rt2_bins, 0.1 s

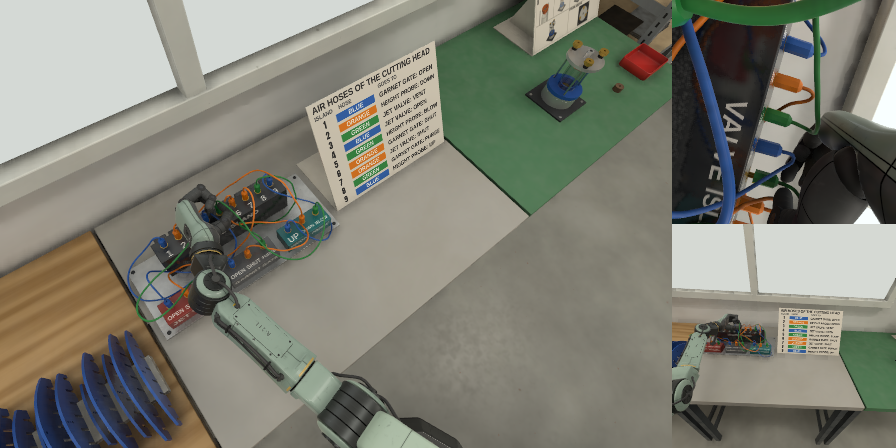R 911 111 135, 55 -77 -33, 83 53 15, 1, tips 22 41 129, 24 70 131, 8 52 90, -13 48 80. Base. Camera 384 187 948, 36 -30 -88, -52 -85 7

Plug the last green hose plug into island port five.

0 128 128 127 128 128 128 255 128 129 128 128 128 128 128 128 128 128 128 128 128 128 128
